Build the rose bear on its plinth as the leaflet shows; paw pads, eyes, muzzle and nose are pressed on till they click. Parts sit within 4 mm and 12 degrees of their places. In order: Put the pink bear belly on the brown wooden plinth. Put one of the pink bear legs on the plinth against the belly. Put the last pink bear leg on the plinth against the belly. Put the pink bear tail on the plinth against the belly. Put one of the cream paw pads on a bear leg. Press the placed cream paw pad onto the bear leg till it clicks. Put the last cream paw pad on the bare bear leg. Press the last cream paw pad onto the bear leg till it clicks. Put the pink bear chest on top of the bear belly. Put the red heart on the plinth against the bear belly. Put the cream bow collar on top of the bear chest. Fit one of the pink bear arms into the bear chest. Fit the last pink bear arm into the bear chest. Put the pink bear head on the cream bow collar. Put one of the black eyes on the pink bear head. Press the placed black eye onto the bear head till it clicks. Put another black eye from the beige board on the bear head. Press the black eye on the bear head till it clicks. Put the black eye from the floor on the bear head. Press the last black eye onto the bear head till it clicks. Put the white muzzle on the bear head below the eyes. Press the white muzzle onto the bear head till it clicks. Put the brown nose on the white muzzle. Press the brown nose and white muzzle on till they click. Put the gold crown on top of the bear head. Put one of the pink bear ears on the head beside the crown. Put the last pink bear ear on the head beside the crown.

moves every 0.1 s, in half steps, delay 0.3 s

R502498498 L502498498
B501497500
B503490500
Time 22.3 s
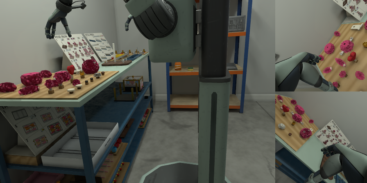C516 R494496588500600500405500532081t513490603i518589604m503589605r489590602e526421523 L413498490500600499594500467081t513510603i518411604m503411605r489410602e473430425

B507481500
B511472501
B514463501
B516456500
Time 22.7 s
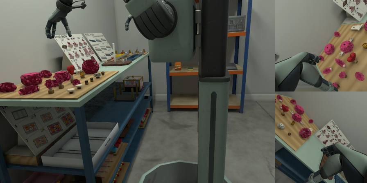C516 R494495590500600501405500532081t513490603i518589604m503589605r489590602e526421525 L413498492500600500595500467081t513510603i518411604m503411605r489410602e473430427

B518450500
B520445501
B521442501
B521440501
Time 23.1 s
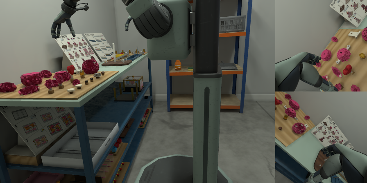C516 R493496610500600500405500532081t513490603i518589604m503589605r489590602e525421542 L413498511500600499595500467081t513510603i518411604m503411605r489410602e473430444

B522440501
B522441501
B521443501
B519447501
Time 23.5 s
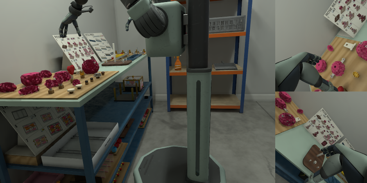C516 R493496638500600500405500532081t513490603i518589604m503589605r489590602e525421569 L412498538500600499595500468081t513510603i518411604m503411605r489410602e472430470

B517453501
B514460500
B512468500
B509476500
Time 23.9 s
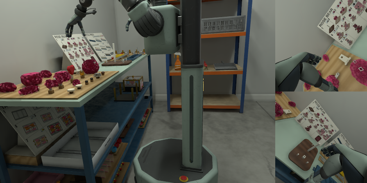C516 R492496664500600500405500532081t513490603i518589604m503589605r489590602e524421596 L411498565500600499595500468081t513510603i518411604m503411605r489410602e472430497

B505485500
B502494500
B500499495
B500500484
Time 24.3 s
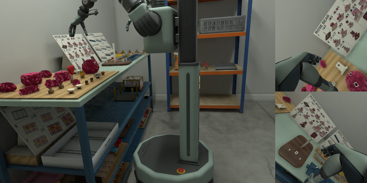C516 R491496678500600500405500532081t513490603i518589604m503589605r489590602e523421611 L411498578500600499595500468081t513510603i518411604m503411605r489410602e471430513

B500500473
B500500462
B500500453
B500500444
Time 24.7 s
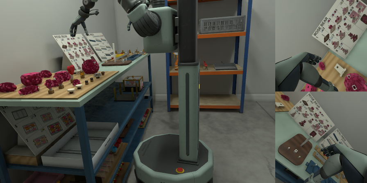C516 R495495679500600501406500535081t513490603i518589604m503589605r489590602e525421614 L412498582500600500594500465081t513510603i518411604m503411605r489410602e471430516

B500500437
B500500431
B500500427
B500500425
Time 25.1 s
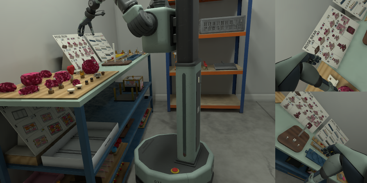C516 R517496686500600500413500549081t513490603i518589604m503589605r489590602e534421616 L419498603500600499587500451081t513510603i518411604m503411605r489410602e467430527

B500500423
B500500424
B500500427
B500500431
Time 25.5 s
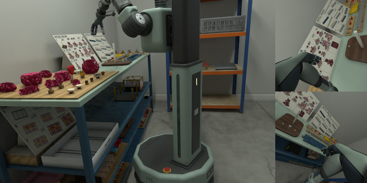C516 R549496689500600500426500567081t513490603i518589604m503589605r489590602e550421617 L435498630499600500574500432081t513510603i518411604m503411605r489410602e464430545

B500500437
B500500444
B500500452
B500500461
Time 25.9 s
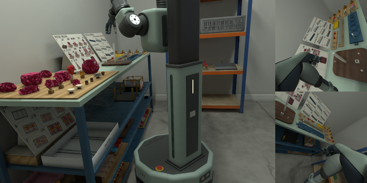C516 R580496684500600500443500582081t513490603i518589604m503589605r489590602e565421614 L456498653499600500557500418081t513510603i518411604m503411605r489410602e466430563

B500500472
B500500484
B500500494
hold
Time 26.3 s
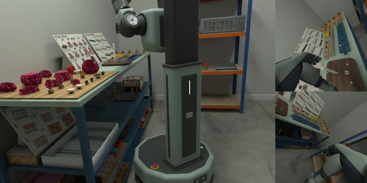C516 R598496678500600500455500589081t513490603i518589604m503589605r489590602e575421610 L471498664499600500545500411081t513510603i518411604m503411605r489410602e469430575

hold
hold
hold
hold
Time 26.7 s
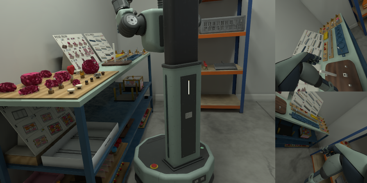C516 R601496677500600500456500590081t513490603i518589604m503589605r489590602e577421609 L473498665499600500543500410081t513510603i518411604m503411605r489410602e470430577

R499490496e498492502 L499490496e500494502
R499476496e498480502 L499478496e500480502
R500464498e500466502 L499464496e500468502
R500454498e500460500 L499454496e500462502
R499448496e500458498 L500448498e502460502
R499450496e500460498 L498450498e502460502
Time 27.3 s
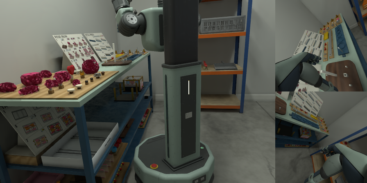C516 R601493677500600500456500590081t513490603i518589604m503589605r489590602e577419609 L473496665499600500543500410081t513510603i518411604m503411605r489410602e470428577

R499456496e500460500 L497456497e500462502
R498460498e498462502 L500460498e500462502
R498464498e499462504 L500464498e499464504
R499460496e498462502 L499460496e498462502
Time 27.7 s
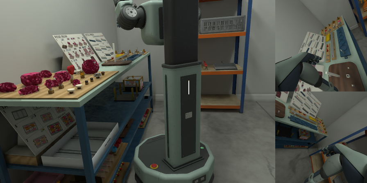C516 R601483677500600500456500590081t513490603i518589604m503589605r489590602e577410608 L473485665499600500543500410081t513510603i518411604m503411605r489410602e470419577

R499460496e500462502 L499460496e500462502
R499460496e500462502 L499460496e501462504
R499460496e499462504 L499462496e499462504
R500458498e499460504 L500460498e499462504
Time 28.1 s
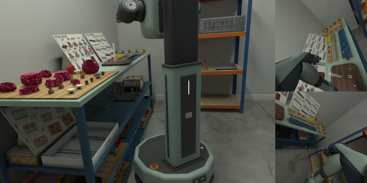C516 R601474677500600500456500590081t513490603i518589604m503589605r489590602e577401608 L473477665499600500543500410081t513510603i518411604m503411605r489410602e470410577

R500464498e499460504 L500464498e499462504
R499474496e500464508 L499474496e497466507
R499486496 L499488496
hold
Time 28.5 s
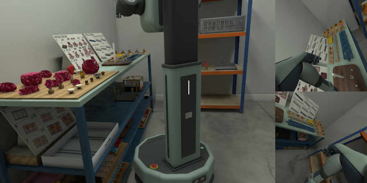C516 R601465677500600500456500590081t513490603i518589604m503589605r489590602e577392608 L473468665499600500543500410081t513510603i518411604m503411605r489410602e470401577

hold
hold
L499496496
hold
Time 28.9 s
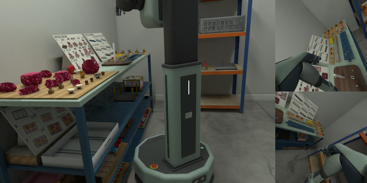C516 R601462677500600500456500590081t513490603i518589604m503589605r489590602e577387609 L473465665499600500543500410081t513510603i518411604m503411605r489410602e470396577

Lt500502500i500497499m500499500
Lt500508496i500491495m500494497r500497499
Lt499514492i500486492m500490494r500492496
Lt498517489i500483488m500483489r500484489
Lt500514489m500487491r500483487
